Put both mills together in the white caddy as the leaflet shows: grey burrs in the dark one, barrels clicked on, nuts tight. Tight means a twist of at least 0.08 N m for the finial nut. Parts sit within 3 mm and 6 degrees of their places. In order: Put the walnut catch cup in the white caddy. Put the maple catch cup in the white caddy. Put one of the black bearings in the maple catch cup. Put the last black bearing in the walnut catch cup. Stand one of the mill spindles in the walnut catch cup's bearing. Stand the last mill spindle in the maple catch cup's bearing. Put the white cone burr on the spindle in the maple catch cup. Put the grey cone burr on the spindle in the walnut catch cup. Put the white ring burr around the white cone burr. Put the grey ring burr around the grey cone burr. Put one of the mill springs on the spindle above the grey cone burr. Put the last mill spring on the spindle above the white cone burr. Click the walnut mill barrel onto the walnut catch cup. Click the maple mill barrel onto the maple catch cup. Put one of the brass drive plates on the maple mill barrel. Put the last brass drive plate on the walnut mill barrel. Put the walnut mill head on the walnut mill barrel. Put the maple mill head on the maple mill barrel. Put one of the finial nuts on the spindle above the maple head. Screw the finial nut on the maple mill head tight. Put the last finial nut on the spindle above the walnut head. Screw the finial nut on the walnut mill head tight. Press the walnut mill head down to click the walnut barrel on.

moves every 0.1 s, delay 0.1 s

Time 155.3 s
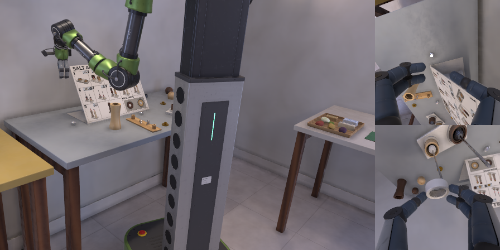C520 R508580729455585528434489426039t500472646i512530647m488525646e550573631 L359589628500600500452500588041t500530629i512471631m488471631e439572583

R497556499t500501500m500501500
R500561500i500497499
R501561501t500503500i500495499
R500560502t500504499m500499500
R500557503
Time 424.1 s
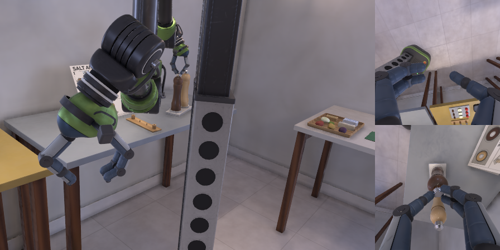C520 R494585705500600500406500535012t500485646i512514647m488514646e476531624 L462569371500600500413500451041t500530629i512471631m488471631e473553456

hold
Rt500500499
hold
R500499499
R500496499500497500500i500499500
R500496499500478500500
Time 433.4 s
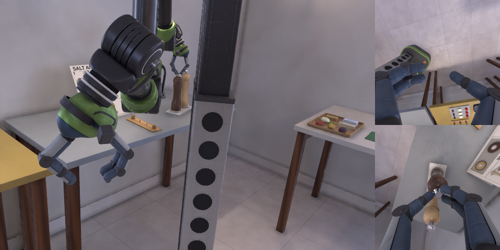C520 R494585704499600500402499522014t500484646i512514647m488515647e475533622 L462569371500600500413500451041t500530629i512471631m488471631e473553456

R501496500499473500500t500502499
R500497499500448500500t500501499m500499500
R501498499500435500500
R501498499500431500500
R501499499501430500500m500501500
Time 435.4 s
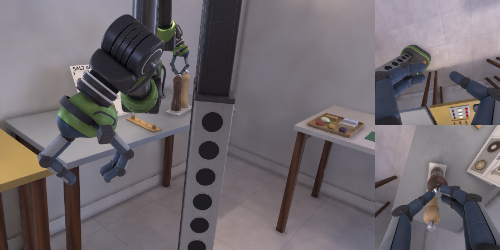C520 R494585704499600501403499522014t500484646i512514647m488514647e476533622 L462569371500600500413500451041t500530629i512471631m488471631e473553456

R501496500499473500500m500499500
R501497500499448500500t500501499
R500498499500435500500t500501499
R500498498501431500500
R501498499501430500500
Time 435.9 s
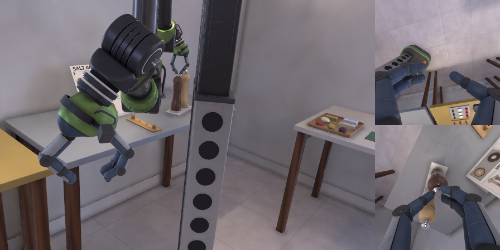C520 R494584705499600499401499490012t500485645i512514647m488514647e475536618 L462569371500600500413500451041t500530629i512471631m488471631e473553456

R501498500501430500500m500501500
R501499500501429500500t500499500
R501501501502441500500
R501504500502463500500
R501505500502495500500
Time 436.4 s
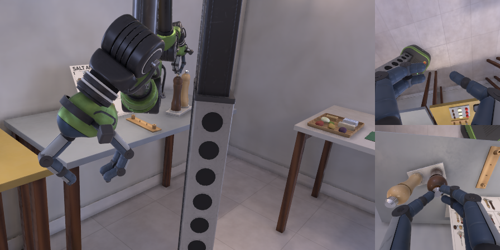C520 R494584705500600498454498411012t500485645i512514647m488514647e478543606 L462569371500600500413500451041t500530629i512471631m488471631e473553456

R501503498501528500500
R500502498500553500500i500501500
R500501499500566500500i500501500m500499500
R501501500500571499500t500501501
R501501500500572499500
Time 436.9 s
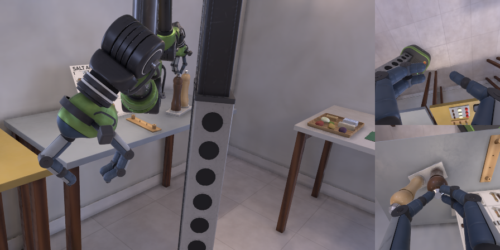C520 R494585704499600499428499431014t500484645i512514647m488515647e477542608 L462569371500600500413500451041t500530629i512471631m488471631e473553456

R501500499500572499500
R501500498499572499500m500498500
R501500498499560498500t500501500
R501500499499539498500
Rm500497499
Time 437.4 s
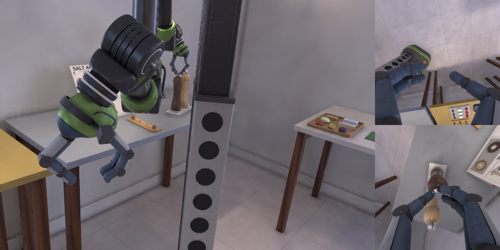C520 R494585704499600501403499522013t500484646i512514647m488515647e476533622 L462569371500600500413500451041t500530629i512471631m488471631e473553456

Rt500502499
R501501498
hold
R501500498
R501498499m500497499
R501496500499497500500
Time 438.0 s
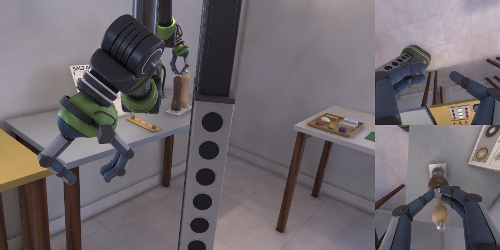C520 R494585704500600500407500538013t500485646i512514647m488515647e476531625 L462569371500600500413500451041t500530629i512471631m488471631e473553456

R500496500500478501500
R500496500500456501500
R500498499500439500500t500499500m500500499
R501498499500432500500t500499500m500501500
R500498499501430500500m500502501
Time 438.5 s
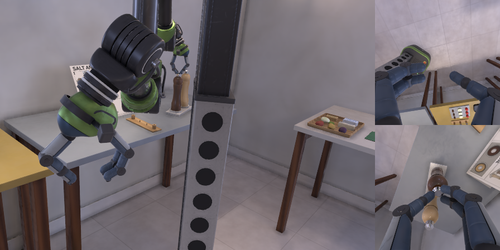C520 R494584705499600499400499500011t500486645i512514647m488512646e475535619 L462569372500600500413500451041t500530629i512471631m488471631e473553456

R501499500501429500500
R501499500502429500500
R501500500502433500500
R501502500502452500500
R501504500502477500500
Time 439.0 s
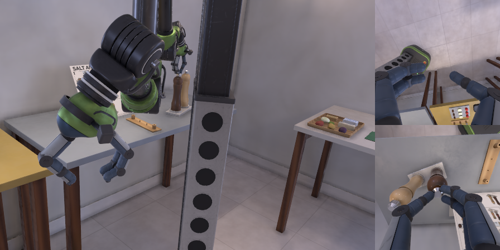C520 R494584705500600498446498416012t500485645i512514647m488514647e478543606 L462569371500600500413500451041t500530629i512471631m488471631e473553456

R501504499501513500500
R500502499500542500500
R500501499500561500500
R500501499500569500500
R501501500500571499500
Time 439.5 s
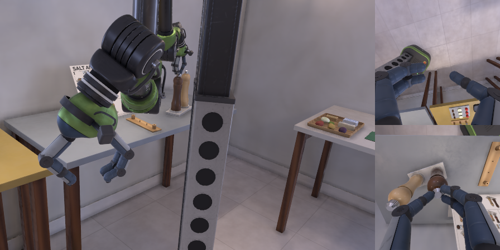C520 R494585704499600499435499424013t500485645i512514647m488515647e477542607 L462569371500600500413500451041t500530629i512471631m488471631e473553456

R501501500500572499500m500499499
R502501499499572498500
R502500498499569498500i500499500
R502497498499550498500t500500501
R501495499499524499500
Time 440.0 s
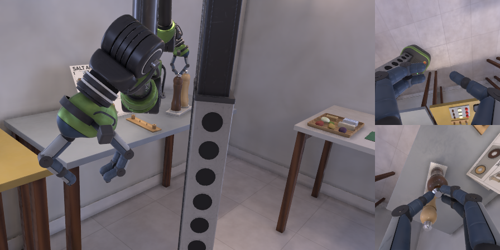C520 R494585705499600500401499514013t500485645i512514646m488514646e475534621 L462569371500600500413500451041t500530629i512471631m488471631e473553456

R501496499499488500500t500501501m500499500
R500497499500459500500t500501500
R500498499500440500500
R500498499501432500500t500500499
R501498499501430500500
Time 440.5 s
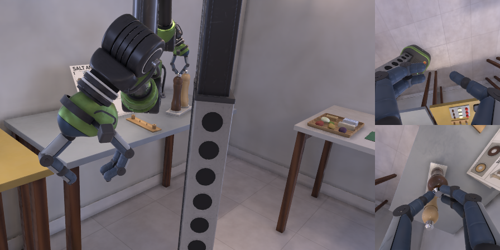C520 R494584705499600499400499500012t500485646i512514647m488514646e475535619 L462569372500600500413500451041t500530629i512471631m488471631e473553456

R501499500501430500500
R501499500501430500500m500501500
R501499501502433500500
R501502501502452500500
R501504500502477500500
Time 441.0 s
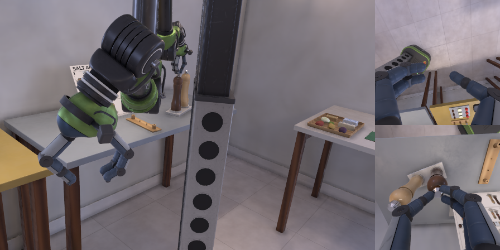C520 R494584705500600498446498416012t500485645i512514647m488514646e478543606 L462569371500600500413500451041t500530629i512471631m488471631e473553456

R501504499501513500500
R500503498500541500500
R500502498500560500500i500501500
R501501499500569499500m500499500
R501501500500572499500
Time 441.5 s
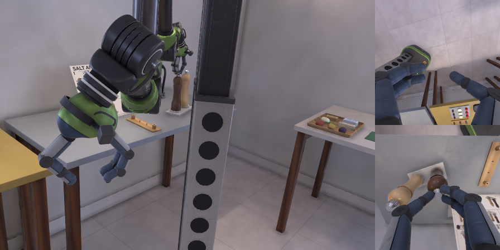C520 R494585704499600499435499424013t500484645i512513646m488515646e477542607 L462569371500600500413500451041t500530629i512471631m488471631e473553456

R501500500500573499500
R501500499500572498500m500498501
R501499499499569498500
R501497499499550498500
R501495499499524499500i500501501m500498500
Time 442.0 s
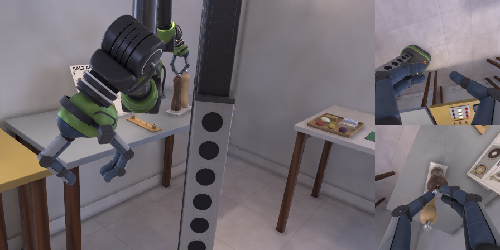C520 R494585705499600501401499514013t500484645i512514646m488515647e475534621 L462569371500600500413500451041t500530629i512471631m488471631e473553456

R501496499499488499500t500502501
R501497499499459500500m500498499
R501498499500440500500t500501500i500499499m500500499
R501498499500432500500t500500499i500499499
R500498499501430500500m500501500
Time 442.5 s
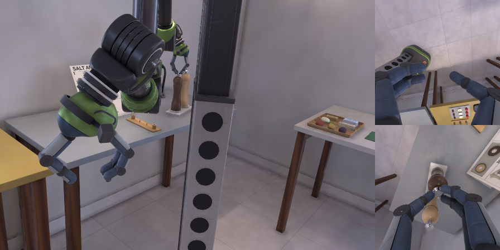C520 R494584705499600499400499500011t500486646i512515647m488513647e475535619 L462569372500600500413500451041t500530629i512471631m488471631e473553456

R500498500501430500500t500499500
R501499500501430500500
R501499500502433500500
R501502500502452500500
R501505500502477500500
